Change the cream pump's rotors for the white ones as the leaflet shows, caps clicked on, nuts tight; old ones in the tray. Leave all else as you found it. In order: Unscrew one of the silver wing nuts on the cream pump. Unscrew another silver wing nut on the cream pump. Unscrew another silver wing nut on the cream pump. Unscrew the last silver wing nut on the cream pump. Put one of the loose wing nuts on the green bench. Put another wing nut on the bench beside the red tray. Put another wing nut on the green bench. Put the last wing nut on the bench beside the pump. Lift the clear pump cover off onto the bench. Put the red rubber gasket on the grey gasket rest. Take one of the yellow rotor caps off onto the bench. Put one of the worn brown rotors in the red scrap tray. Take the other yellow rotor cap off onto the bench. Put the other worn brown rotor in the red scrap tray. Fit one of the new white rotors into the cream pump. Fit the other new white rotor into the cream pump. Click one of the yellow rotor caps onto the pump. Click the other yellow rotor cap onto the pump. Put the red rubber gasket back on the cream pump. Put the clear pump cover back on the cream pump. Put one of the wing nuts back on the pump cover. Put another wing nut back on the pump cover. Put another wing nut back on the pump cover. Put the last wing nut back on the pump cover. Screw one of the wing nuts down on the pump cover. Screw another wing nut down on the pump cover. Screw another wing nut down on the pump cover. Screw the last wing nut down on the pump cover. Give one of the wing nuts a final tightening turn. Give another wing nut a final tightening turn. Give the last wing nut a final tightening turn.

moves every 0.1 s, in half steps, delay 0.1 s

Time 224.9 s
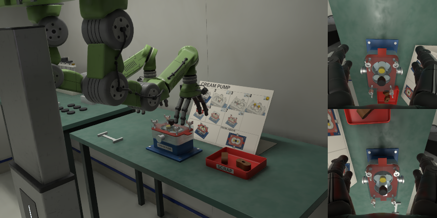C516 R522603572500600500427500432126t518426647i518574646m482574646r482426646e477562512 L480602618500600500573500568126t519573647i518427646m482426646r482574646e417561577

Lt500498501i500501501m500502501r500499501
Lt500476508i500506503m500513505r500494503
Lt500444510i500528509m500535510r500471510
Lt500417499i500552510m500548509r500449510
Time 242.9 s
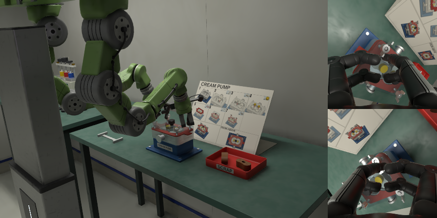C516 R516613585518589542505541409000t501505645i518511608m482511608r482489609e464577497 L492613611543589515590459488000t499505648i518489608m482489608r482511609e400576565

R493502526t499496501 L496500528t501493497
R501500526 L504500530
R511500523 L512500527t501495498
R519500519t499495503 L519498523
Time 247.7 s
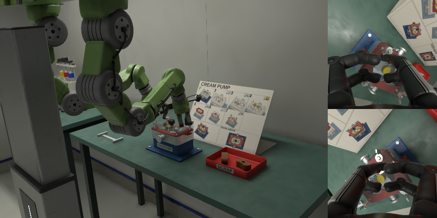C516 R515614587518589542505541409000t501505644i518511608m482511608r482489609e465577497 L491613613543589515590459488000t499502647i518489608m482489608r482511609e400576565

R509500524t499497501 L510500530t501499500
R517500519t500495502 L515500525t501499500
R525500511 L523500515t500503502
R530500502t501495501 L526500507t501503501
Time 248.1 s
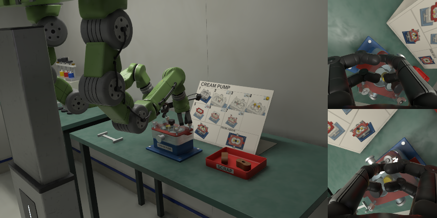C516 R517614591518589541506541409000t499505644i518511608m482511608r482489609e467577502 L492613618543589515590459488000t500496644i518489608m482489608r482511609e403576568

R532500492t501499500 L526500497t501506502
R529498484t501497500 L523500487t501507502
R523498477t501497501 L519498479
R517498473t501499500 L511498473t500506502
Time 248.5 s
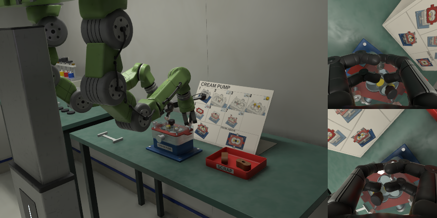C516 R522614591518589541506541409000t500499646i518511608m482511608r482489609e469576503 L498614619543589515590459488000t501498645i518489608m482489608r482511609e407575570

R506498472t501501500 L502498470t499505502
R498498472t501502499 L496498468t499505502
R489498475 L488498471t499505502
R481498479t500504499 L483498475t499502500
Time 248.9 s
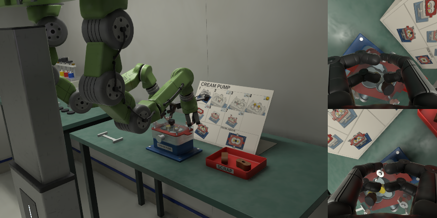C516 R524614586518589542506541409002t501494648i518511608m482511608r482489609e467577499 L499613613543589515590459488000t501504647i518489608m482489608r482511609e405576567

R475498485t500505498 L477498481t499500500
R471498492t499506498 L473500487t499497499
R470498502t499506498 L472500498t499496499
R468500510t499505498 L472500506t499494498
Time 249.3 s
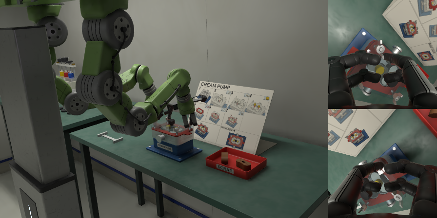C516 R520614583518589542505541409000t502496647i518511608m482511608r482489609e465577497 L495613610543589515590459488003t501508649i518489608m482489608r482511609e401576565

R473500518t498506498 L477500515t499494498
R479500523 L483500523t499492498
R489500527 L492500529t500492498
R497500526t499500500 L500498530t500490497
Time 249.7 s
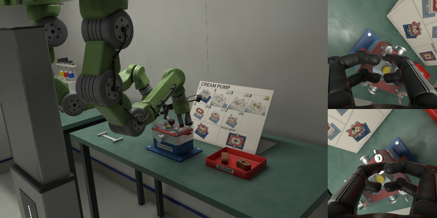C516 R515614587518589542505541409000t500507644i518511608m482511608r482489609e465577498 L491613613543589514590459488000t499505648i518489608m482489608r482511609e400576565

R501490520t499495502 L503492524t501494498
R501478510t500493503 L501480512
R504466498t500492503 L494466508
R507458490t500499501e504484502 L489458511t501499499
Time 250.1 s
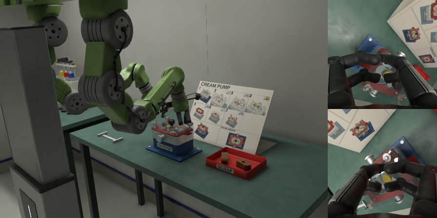C516 R515612590518589541506541409000t500505644i518511608m482511608r482489609e466576500 L491611617542589515590459488000t500496645i518489608m482489608r482511609e402575567

R515464479t500497501 L483462515t500503501
R521474473 L477474519
R515484481 L483486515t500504502
R506496492t500499501 L492494506
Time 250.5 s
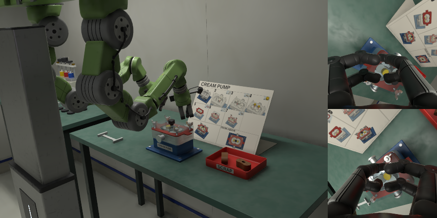C516 R519605586518589542506541409000t500501646i518511608m482511608r482489609e467574500 L487604621543589515590459488000t500498646i518489608m482489608r482511609e402574568

hold
hold
hold
hold
